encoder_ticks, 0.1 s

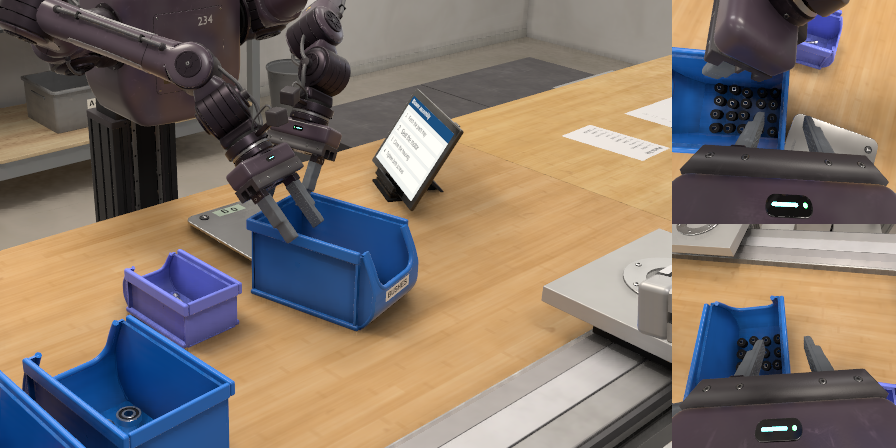R joints -57 143 49 83 -34 3 127, 731 -211 145, 68 18 -71, 25 -97 0, 56. L joints 118 -3 -123 62 -34 39 104, 612 -145 136, 13 -48 -87, -97 -26 0, 56. Torso joints 644. Camera 1703 -1041 747, -67 61 -42, 67 74 3
1399,3676,2605,2991,1661,2086,3497,56,3389,2017,652,2757,1666,2495,3227,56,644

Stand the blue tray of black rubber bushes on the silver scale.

1377,3671,2597,3002,1686,2059,3493,16,3366,2018,650,2762,1672,2472,3220,16,644
